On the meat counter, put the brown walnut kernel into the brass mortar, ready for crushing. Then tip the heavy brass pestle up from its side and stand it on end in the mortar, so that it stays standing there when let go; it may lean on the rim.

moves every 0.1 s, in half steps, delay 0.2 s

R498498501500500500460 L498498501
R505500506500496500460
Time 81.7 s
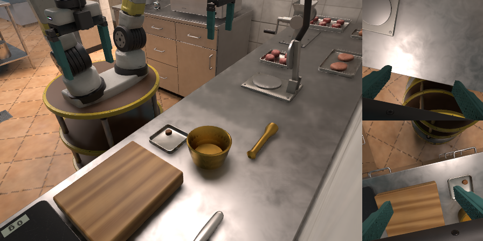C538 R440568390500600499564500576110e383501458 L536577473499600500436499424110e468504530

R517504512500488500460
R529508517500480500500
R537512524500472500460
R543516525500468500465
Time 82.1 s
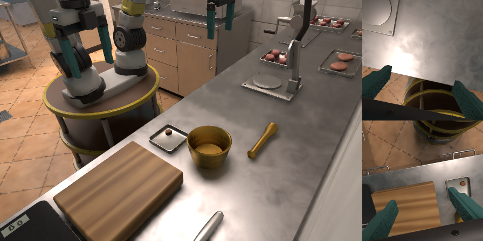C538 R443569391500600500560501580080e384501457 L536577473499600500436499424110e468504530

R544520523499466498500
R543526522499466498500
R542528520500466500500
R539532520500466500500
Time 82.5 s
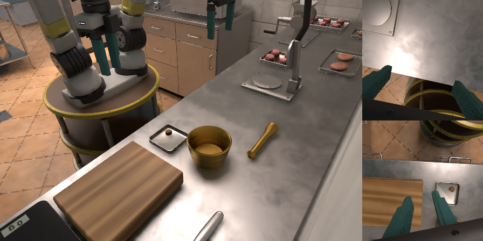C538 R453573396500600499538501593035e387501456 L536577473499600500436499424110e468504530

R535538518500466500500
R534540516500466500500
R535542515500468497500
R532542518500468497500
